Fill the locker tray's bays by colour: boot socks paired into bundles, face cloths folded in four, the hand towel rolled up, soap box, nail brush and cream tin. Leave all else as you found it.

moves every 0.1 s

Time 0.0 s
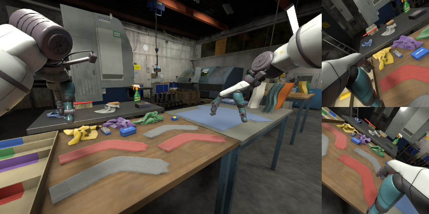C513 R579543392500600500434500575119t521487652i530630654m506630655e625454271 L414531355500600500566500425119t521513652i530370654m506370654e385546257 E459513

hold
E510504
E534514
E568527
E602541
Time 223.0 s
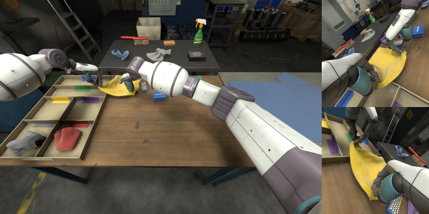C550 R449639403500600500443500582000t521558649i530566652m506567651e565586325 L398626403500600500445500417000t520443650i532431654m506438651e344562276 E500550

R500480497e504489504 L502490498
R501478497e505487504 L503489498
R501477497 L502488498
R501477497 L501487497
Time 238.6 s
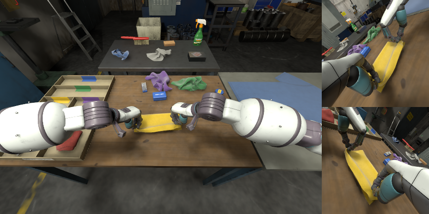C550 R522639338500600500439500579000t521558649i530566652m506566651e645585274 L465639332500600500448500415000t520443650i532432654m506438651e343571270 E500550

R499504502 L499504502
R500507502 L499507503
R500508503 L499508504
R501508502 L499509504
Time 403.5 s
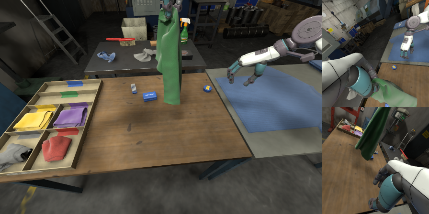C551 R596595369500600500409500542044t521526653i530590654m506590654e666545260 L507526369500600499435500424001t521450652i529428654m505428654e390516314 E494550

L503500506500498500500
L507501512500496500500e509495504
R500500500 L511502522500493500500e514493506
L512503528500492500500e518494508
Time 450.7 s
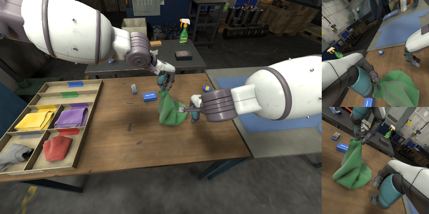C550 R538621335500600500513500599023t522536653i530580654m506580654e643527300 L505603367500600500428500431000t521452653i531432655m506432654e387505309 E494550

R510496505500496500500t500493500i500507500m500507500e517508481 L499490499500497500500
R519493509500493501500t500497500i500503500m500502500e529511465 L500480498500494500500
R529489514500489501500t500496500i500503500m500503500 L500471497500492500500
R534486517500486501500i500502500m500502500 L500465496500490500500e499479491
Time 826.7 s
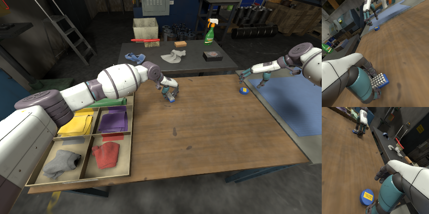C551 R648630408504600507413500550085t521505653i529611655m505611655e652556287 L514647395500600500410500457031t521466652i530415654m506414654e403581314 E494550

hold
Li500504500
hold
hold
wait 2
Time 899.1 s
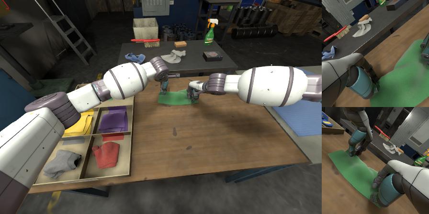C550 R549642385499600507474493596017t521539653i530577654m506577655e647549295 L504643402501599486492486401000t523452651i529430654m506432653e408585314 E494550

R500511500t500499500i499500500m500501500
R499511499501500500500t500497500i500503500m500503500
R500508500t500492500i500508500m500508500
R501505500t500491500i500509500m500509500
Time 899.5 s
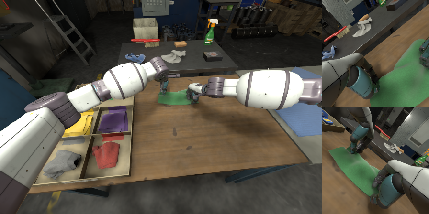C551 R549646385499600508474492596025t521535653i530581654m506581655e646551295 L505644402501599486492486401000t523452651i529430654m506432653e408585314 E494550

Ri500506500
hold
hold
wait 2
R500501500
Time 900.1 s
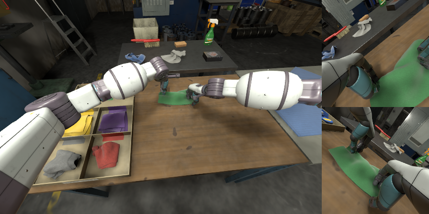C550 R549646385499600508474492596037t521529653i530587654m506587655e646552295 L505644402501599486492486401000t523452651i529430654m506432653e408585314 E494550

R500502500
R500503500
R500504501
R500504501
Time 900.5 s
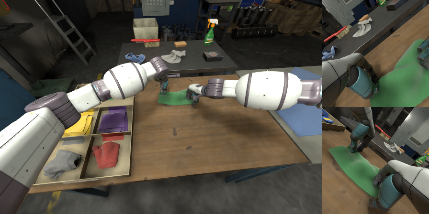C550 R549647385499600508474492596037t521529653i530587654m506587655e646552295 L504643402501599486492487401000t523452651i529430654m506432653e408585315 E494550

hold
Rt501500500
hold
Rt501502500i500498500m500498500
Rt501504500
Rt501510498i500495499m500497499 L500501501
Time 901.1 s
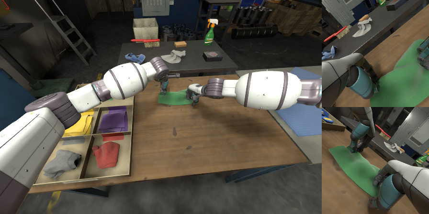C550 R549647385499600508474492596035t521529653i530585654m506585655e646552296 L505643402501599486492487401000t523452651i529430654m506432653e408585315 E494550

Rt502516497i500492498m500496498
R500503501t502515497i500492498m500496499
Rt501515496i500491498m500495499
R500501500t500508498m500496499
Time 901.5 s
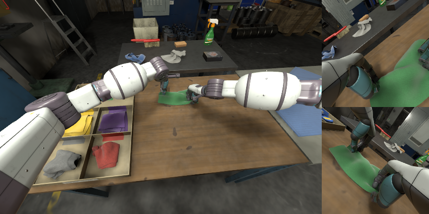C551 R549648385499600508474492596011t523546650i530576652m506580653e646552295 L505644402501599486492486401000t523452651i529430654m506432653e408585314 E494550

R500502500t500502500i500497500m500497500
Rt500496502i500501501
R500503500t499494502i500502501m500500501
Rt499494502i500503501m500500501
R501503500t499494502i500503501
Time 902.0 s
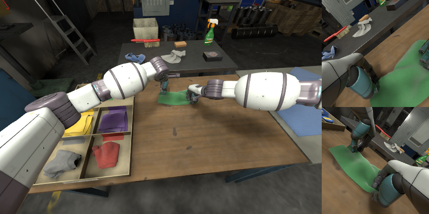C550 R549648385499600509474491596009t522546650i530575653m506577653e646553296 L504644402501599486492486401000t523452651i529430654m506432653e408585315 E494550

R501504500t499494502i500503501
Rt499494502i500503501m500501501
Rt499494502
R501504500t499493502i500502501
Ri500501501
Rt499496501
Rt500500501i500499500m500499500
Rt500502500i500497499m500498499
R501504500t500505499i500495498m500497499
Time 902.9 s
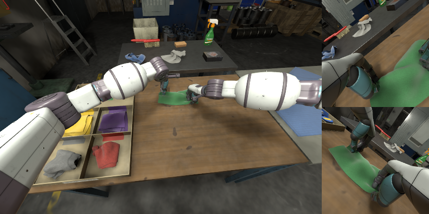C550 R549648385499600509474491596010t522546651i530577654m506577654e646553296 L505643402501599486492487401000t523452651i529430654m506432653e408585315 E494550

R501504500t501511496i500491497m500495498
Rt501515495i500490497m500494499
Rt502517493i500489496m500494498
Ri499489496m500495498
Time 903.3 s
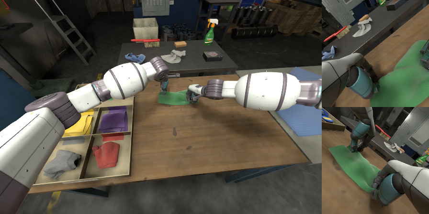C550 R549648385499600509474491596000t523551650i530572652m506571652e646553295 L505644402501599486492486401000t523452651i529430654m506432653e408585314 E494550

Rm500496499
R500504500t501514495i499489497
Rt501513495i500490497
Rt501512496
Rt501510497i500492498m500499500
Rt502515495i500489497m500497499
Rt502517494i500487496m500496499
Rt502519492i500486495m500495498
Rt502520492i500485494m500495498
R500504500m500495498
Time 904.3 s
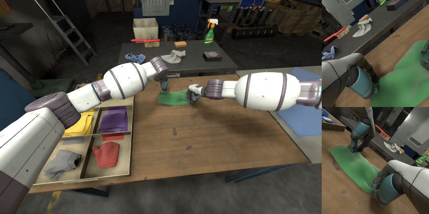C550 R549648385499600509474491596000t523552651i530571653m506568652e646553296 L504644402501599486492487401000t523452651i529430654m506432653e408585315 E494550

hold
Rm501495498
Rt502520491
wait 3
R500500501
R500498502498500500500
R500494503497499500500
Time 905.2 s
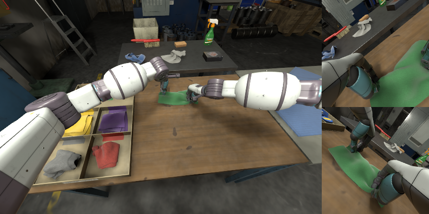C550 R549647385499600508474492596000t523552651i531571653m506568652e646552296 L504644402501599486492486401000t523452651i529430654m506432653e408585315 E494550

R500488504497499500500
R501485504497500499500
R501485503497500499500
R499485504497500500500
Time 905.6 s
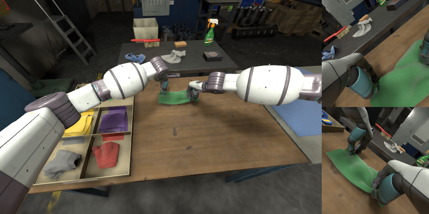C550 R549642387500600504473496596000t523552651i531571653m506568652e646549296 L504643402501599486492486401000t523452651i529430654m506432653e408585315 E494550

R499485504497500500500
R499488503497500500500
R499491502498500499500e498491504
hold
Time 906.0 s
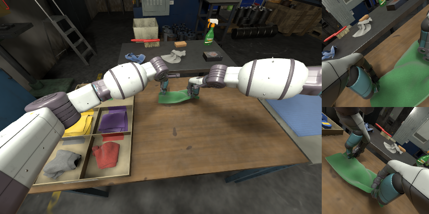C550 R549637388500600500473500596000t523552651i531571653m506568652e645546297 L504643402501599486492486401000t523452651i529430654m506432653e408585314 E494550

R500499501
hold
hold
hold
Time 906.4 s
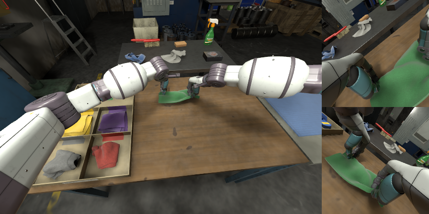C550 R549637388500600500473500596000t523552651i531571653m506568652e645545298 L504643402501599486492486401000t523452651i529430654m506432653e408585314 E494550

hold
R499498503499500500500 L500500500501500500500
R498495506
R498491509498500500500 L500498500502500500500
R498488511498500500500 L499497500502500500500
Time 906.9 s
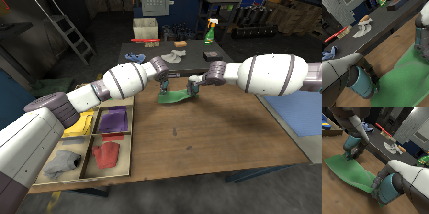C550 R548635389500600499473501596000t523552651i531571653m506568652e644544299 L505643402501599488492488401000t523452651i529430654m506432653e407585314 E494550

R499485513497500500500 L499494500502500500500
R499484512 L500492500502500500500
R499482512498500500500 L500490500503500500500
R498480511498500500500 L499489500
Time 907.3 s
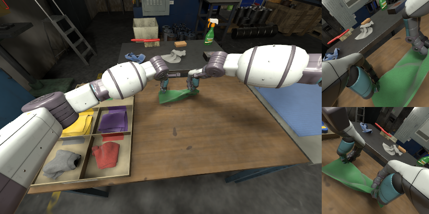C551 R548628394500600496473504596000t523552651i531571653m506568652e642541301 L504640402501600491492491401000t523451651i529430654m506432653e406584314 E494550

R498479511498500500500i499485494e494487506 L499487501502500501500
R498478511 L500485501503500501500
R499474511501500500500 L501482501503500500500
R500474509502500500500 L500480500503500500500
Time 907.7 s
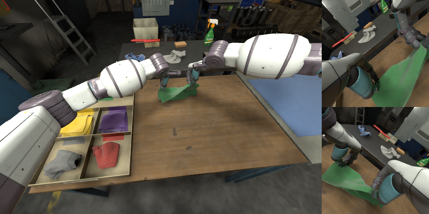C551 R547620399500600494473506596000t523552651i531571653m506568652e640538304 L504635403501600495492495400000t523451651i529430654m506432653e405582314 E494550

R500467509503500500500 L500473501503500500500
R501463510503500500500e501486499 L500469501503500501500e496485505
R502462510503500500500e501485498 L499467503503500501500e497483506
R501463510503500500500e500486499 L500465504503500500500e498482506
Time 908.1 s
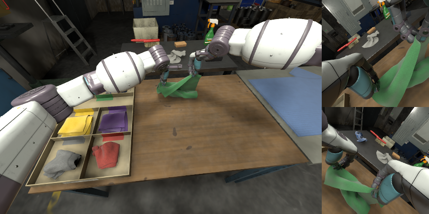C550 R548606403500600498473502596000t523552651i531571653m506568652e640532303 L504623404500600499492499400000t523451651i529430654m506432653e404577316 E494550

R499463510503500500500e499487500 L500464504502500500500e498483505
R498463511503500500500e498488501 L500463503502500500500e498483505
R498463511503500500500e498488501 L499464504503500501500e499483505
R498462510503500500500e498487501 L500464505503500501500e500483505
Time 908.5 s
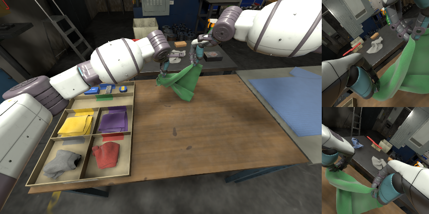C551 R547591407500600503473497596000t523552651i531571653m506568652e640527303 L504608405500600503492503400000t523451651i529430654m506432653e403570318 E494550

R499461509503500501500e498487500 L500464505503500500500e501483505
R500462510503500500500e497488501 L500463505503500500500i500518493e501482505
R500462512503500500500e496487502 L499463507503500500500e501481505
R498462513503500500500e494487504 L499462509503500500500e503481506
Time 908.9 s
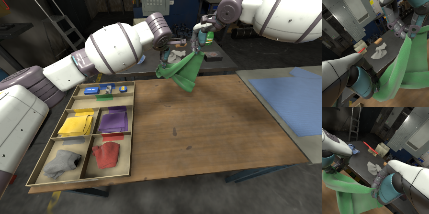C550 R547575412499600507473493596000t523552651i531571653m506568652e639522303 L504593408500600507492507401000t523451651i529430654m506432653e403563320 E494550

R498460513503500500500e494486504 L499462511503500501500t502478491m500507497e504481506
R498459512503500500500e494486503 L499461512503500501500e506479506
R499458512503500500500e493486503 L499459513503500500500e506477506
R499459511503500501500e493485503 L498457513503500500500
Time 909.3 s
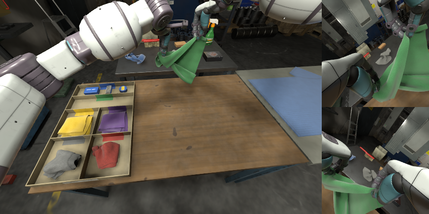C551 R546559417499599511473489596000t523552651i531571653m506568652e636517305 L503577413499599511492511401000t523451651i529430654m505433653e405554322 E494550

R499466509 L498464511m501506497
R499474507502500500500 L498474508502500500500
R499488504 L499488504
R499495502 L500496502
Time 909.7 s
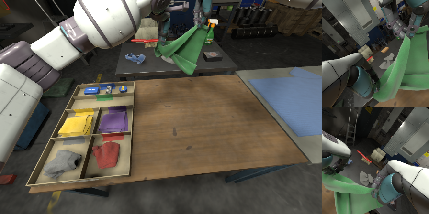C550 R546548420499599513473487595000t523552651i531571653m506568652e634513306 L503566416499599514492514401000t523451651i529430654m506433653e407549324 E494550

hold
hold
hold
hold
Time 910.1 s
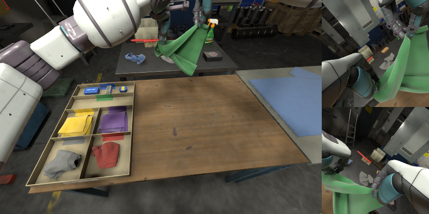C551 R546548420499599513473487595000t523552651i531571653m506568652e634513306 L503566416499599514492514401000t523451651i529430654m506433653e407549324 E494550

hold
hold
hold
hold
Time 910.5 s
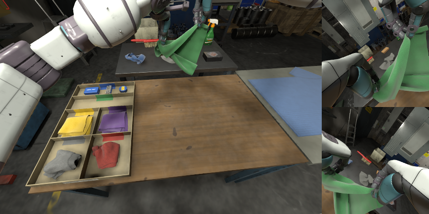C551 R546548420499599513473487595000t523552651i531571653m506568652e634513306 L503566416499599514492514401000t523451651i529430654m506433653e407549323 E494550

hold
hold
R501509500 L500509500
R502519500499501500500 L500521500499500500500
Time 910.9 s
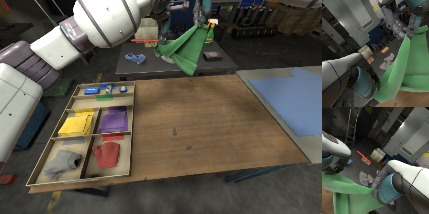C550 R546549420499599514473487595000t523552651i531571653m506568652e634514306 L503567417499599514492514401000t523451651i529430654m506433653e407549324 E494550

R501533499 L500534499498500500500
R500539498498500500500e503512500 L499540498498500500500
R500543496498500500500e504512500 L499543495498500500500e495520495
R500540494498500500500e504513499 L499541493498501500500e495518495
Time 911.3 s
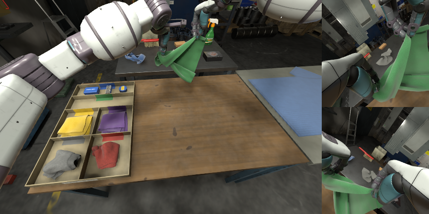C551 R546563419499599511474489596000t523552651i531571653m506568652e635518306 L503582415499599511492511401000t523451651i529430654m506433653e406557322 E494550

R500536492498500500500e504512499 L500533494498501500500e497514495
R502538489e505513498 L501533492497500500500e498516496
R503535485498500500500 L502528490
R503533480498500500500 L502527486498500500500
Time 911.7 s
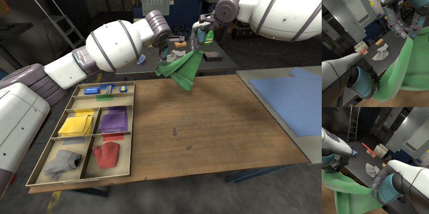C551 R547578415499600508474492596000t523552651i531571653m506568652e638523305 L503595412499600508492508401000t523451651i529430654m506433653e404563320 E494550

R503531473498500500500 L501525480498500500500
R502530467498500500500 L501523475498500499500
R502531461497500500500e516510484 L502522472498500499500
R503531459e516508482 L503522471497500500500e492511493
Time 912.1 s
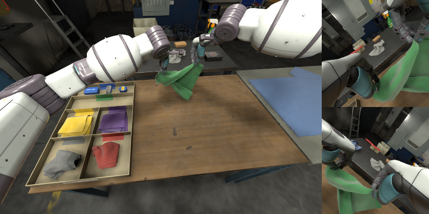C550 R548591402499600506474494596000t523552651i531571653m506568652e643528299 L503605403500600506492506401000t523451651i529430654m506433653e401570317 E494550

R504531458497500500500e516509481 L505521469497500500500e493509494
R505528460497500500500e515509481 L506517469498500500500e494507493
R504532460e514512483 L505522468497500500500
R503527463498500500500e512510484 L503517472497500500500
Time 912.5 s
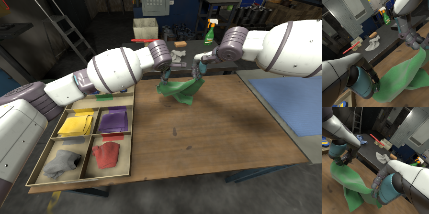C550 R549603386499600503474497597000t523552651i531571653m506568652e650532291 L505613390500600503492503400000t523451651i529430654m506433653e398575314 E494550

R502527466497500499500 L503517475
R504527470 L503515477498500500500
R504526471 L502514478
R505526471 L500514478
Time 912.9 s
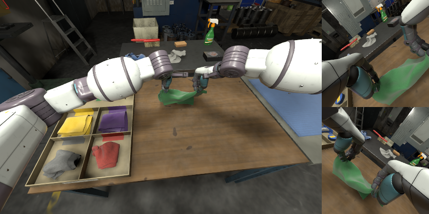C551 R551614372500600501474499597000t523552651i531571653m506568652e654536285 L506619380500600500492500400000t523451651i529430654m506433653e396579311 E494550

R505524471 L501512477e495506494
R504524472 L502512477
R502523476 L504512480
R501525479 L504513483
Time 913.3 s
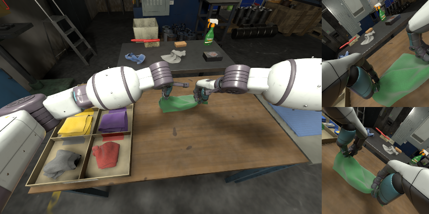C550 R552624361500600501474499597000t523552651i531571653m506568652e657541280 L507624371500600501492501400000t523451651i529430654m506433653e395583309 E494550

R500523486499500500500e501505498 L503511489
R499522491 L501512493499500500500
R499519497498500500500 L499515500498500500500
R499518500497500500500 L499518506497500500500
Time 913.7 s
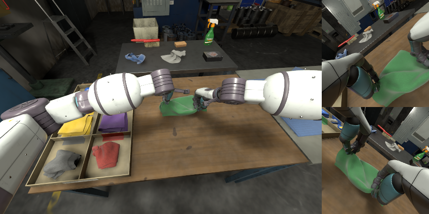C550 R552633357500600499474501597000t523552651i531571653m506568652e657544280 L507630368500600499492499400000t523451651i529430654m506433653e395586308 E494550

R499516503497500500500 L499517510497501500500
R500517503 L499517512497500500500e502502500
R500515503498500500500 L499515512497500499500e502501501
R499512502497500500500 L499513512
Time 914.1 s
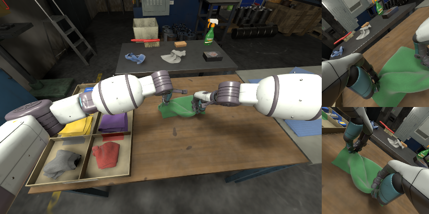C551 R552639358500600496474504597000t523552651i531571653m506568652e655545283 L507636372500600495492495400000t523452651i529430654m506433653e396587308 E494550

R499510503 L498511512498500499500
R499509504498500500500 L497510513498500500500
R499508506498500500500 L497510514498500500500
R499507506497500499500 L498510513498500500500
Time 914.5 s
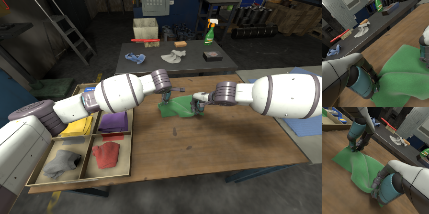C550 R551643359500600492474507596000t523552651i531571653m506568652e654546286 L506640377500600492492492401000t523452651i529430654m506433653e398588308 E494550

R500506505 L499508511
R500504504 L499506509499500499500
Re498497503 L500504505
hold
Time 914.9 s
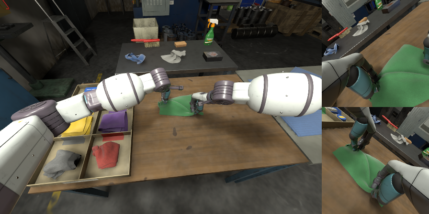C550 R551645361501600490474509596000t523552651i531571653m506568652e652546288 L506642381501599490491490401000t523452651i529431654m506433653e399588309 E494550

L500502501
L500502501
hold
R500500501499500500500 L500502501500500501500t501479492i500516494m500505498
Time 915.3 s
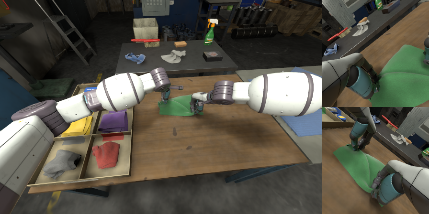C550 R551644361501600491474509596000t523552651i531571653m506568652e652546288 L506642381501599490491490401000t523452651i530431654m506433653e399588309 E494550

Lt500489497i500509497m500501500
L500502501t499502501i500498500m500494501
L500503502501499500500t498510501i500491500m500489501
Lt498506501i500495500m500493501
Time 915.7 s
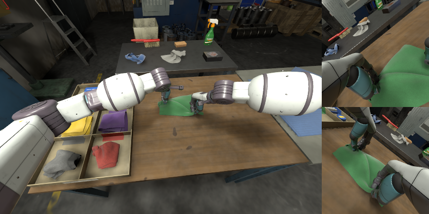C550 R551644361501599490474510596000t523552651i531571653m506568652e652546288 L506642381501600490492490401007t523455653i530429654m506428654e399588309 E494550

Lt498508501i500492501m500494501
L500501499501500501500
L500499497503500501500t499509500i500490501m500495500
L500495495504500500500t499506500i500493501m500498500
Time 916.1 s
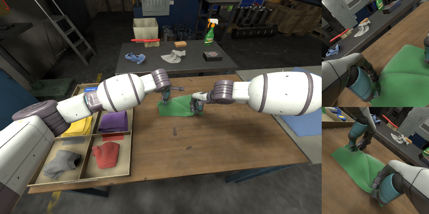C551 R551644361501599490474510596000t523552651i531571653m506568652e652546288 L506642381500600493492493401025t521465653i530419655m506420654e399589309 E494550

L500491492504500500500t500508500i500491500m500496500e494496499
L501485491504500500500t500504500i500498500m500498500
L501479489503500501500t501504500i500498500m500495500
L500479488503500501500i500499500m500495500
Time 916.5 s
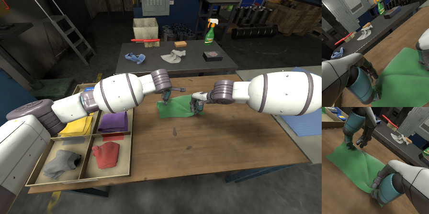C551 R551644361501599490474510596000t523552651i531571653m506568652e652546288 L506636377500600498493498400035t521470653i530414655m506416654e397587308 E494550

L500482489
L500490492501500500500
L500495497
hold
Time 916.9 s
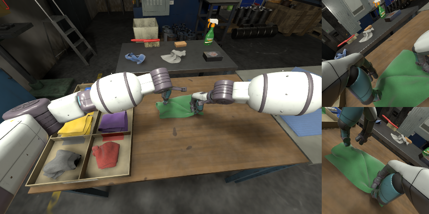C550 R551644361501599490474510596000t523552651i531571653m506568652e652546288 L506632375500600500493500400038t521471653i530413655m506413655e395586308 E494550

hold
hold
L500500492501500500500
L500500484e495500497
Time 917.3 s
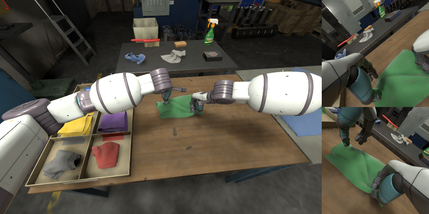C551 R551644361501599490474510596000t523552651i531571653m506568652e652546288 L506632373500600501492501400038t521471653i530413655m506413655e395586308 E494550

L501502474502501500500e494503495
L502504470503501501500e494506493
L503509469503500501500e496510492
R500500500 L503510473503500500500e497510493
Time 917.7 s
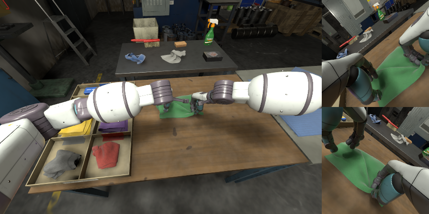C550 R551644361501599490474510596000t523552651i531571653m506568652e652546288 L507634362499600505492505400038t521471653i530413655m506413655e392588305 E494550

L503512478502500500500e498509494
L502512484502500500500
L502513490
L501517493
